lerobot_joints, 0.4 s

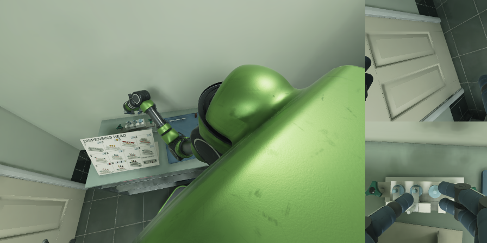R joints 10 19 99 32 -80 109, 677 -280 255, 39 -17 -91, -53 -85 -7, 30, tips 0 -24 145, 12 23 147, -12 23 147. L joints 36 -13 114 2 -96 -20, 427 422 110, 68 18 -71, -68 -18 -71, 126, tips 0 75 145, 12 -74 147, -12 -74 147. Torso joints 744. Base. Head -52 55. Camera 78 -57 919, 35 -45 -82, -79 -61 0
{"right_j1.pos": 9.8, "right_j2.pos": 19.1, "right_j3.pos": 99.4, "right_j4.pos": 31.7, "right_j5.pos": -79.6, "right_j6.pos": 108.9, "right_grip.pos": 24, "right_thumb_x.pos": 0.0, "right_thumb_y.pos": -24.4, "right_thumb_z.pos": 145.2, "right_index_x.pos": 11.5, "right_index_y.pos": 23.0, "right_index_z.pos": 146.6, "right_middle_x.pos": -11.5, "right_middle_y.pos": 23.2, "right_middle_z.pos": 146.8, "left_j1.pos": 35.7, "left_j2.pos": -12.9, "left_j3.pos": 113.6, "left_j4.pos": 1.9, "left_j5.pos": -95.8, "left_j6.pos": -20.4, "left_grip.pos": 100, "left_thumb_x.pos": 0.0, "left_thumb_y.pos": 75.2, "left_thumb_z.pos": 145.4, "left_index_x.pos": 11.5, "left_index_y.pos": -74.1, "left_index_z.pos": 146.5, "left_middle_x.pos": -11.5, "left_middle_y.pos": -74.1, "left_middle_z.pos": 146.5, "t1.pos": 743.6, "forward.pos": 0.0, "left.pos": 0.0, "turn_left.pos": 0.0, "pan.pos": -52.1, "tilt.pos": 54.9}

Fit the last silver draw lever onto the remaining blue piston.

{"right_j1.pos": 12.3, "right_j2.pos": 10.9, "right_j3.pos": 107.9, "right_j4.pos": 26.4, "right_j5.pos": -79.9, "right_j6.pos": 90.3, "right_grip.pos": 24, "right_thumb_x.pos": 0.0, "right_thumb_y.pos": -24.5, "right_thumb_z.pos": 145.1, "right_index_x.pos": 11.5, "right_index_y.pos": 23.4, "right_index_z.pos": 146.5, "right_middle_x.pos": -11.5, "right_middle_y.pos": 23.3, "right_middle_z.pos": 146.8, "left_j1.pos": 35.7, "left_j2.pos": -12.9, "left_j3.pos": 113.6, "left_j4.pos": 1.9, "left_j5.pos": -95.8, "left_j6.pos": -20.4, "left_grip.pos": 100, "left_thumb_x.pos": 0.0, "left_thumb_y.pos": 75.2, "left_thumb_z.pos": 145.4, "left_index_x.pos": 11.5, "left_index_y.pos": -74.1, "left_index_z.pos": 146.5, "left_middle_x.pos": -11.5, "left_middle_y.pos": -74.1, "left_middle_z.pos": 146.5, "t1.pos": 743.6, "forward.pos": 0.0, "left.pos": 0.0, "turn_left.pos": 0.0, "pan.pos": -52.0, "tilt.pos": 55.0}
